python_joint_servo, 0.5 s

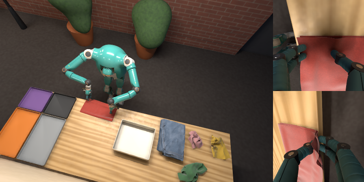R joints 63 57 -64 126 -140 84 82, 453 -162 821, 45 0 -89, -89 1 -45, 0, tips 0 -11 147, 12 7 148, -12 6 148. L joints 74 46 -57 88 -107 91 46, 517 164 820, -1 0 -100, 99 -12 -1, 57, tips 0 38 145, 12 -36 146, -12 -36 146. Torso joints 455. Base. Camera 1114 493 2483, -48 -6 -87, -22 97 5
right.servo_j([1.108, 1.001, -1.115, 2.203, -2.448, 1.469, 1.436])
right.gripper.move(0.000)
right.move_thumb(0.000, -0.011, 0.147)
right.move_index(0.012, 0.007, 0.148)
right.move_middle(-0.012, 0.006, 0.148)
left.servo_j([1.287, 0.804, -1.003, 1.533, -1.873, 1.588, 0.810])
left.gripper.move(0.057)
left.move_thumb(0.000, 0.038, 0.145)
left.move_index(0.012, -0.036, 0.146)
left.move_middle(-0.012, -0.036, 0.146)
torso.move(0.455)
base.move(0.000, 0.000, 0.000)

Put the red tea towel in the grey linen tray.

right.servo_j([1.108, 1.001, -1.115, 2.201, -2.448, 1.467, 1.435])
right.move_thumb(0.000, 0.008, 0.137)
right.move_index(0.012, -0.007, 0.141)
right.move_middle(-0.012, -0.009, 0.140)
left.servo_j([1.283, 0.801, -1.007, 1.527, -1.878, 1.581, 0.808])
left.gripper.move(0.046)
left.move_thumb(0.000, 0.032, 0.145)
left.move_index(0.012, -0.031, 0.147)
left.move_middle(-0.012, -0.031, 0.146)
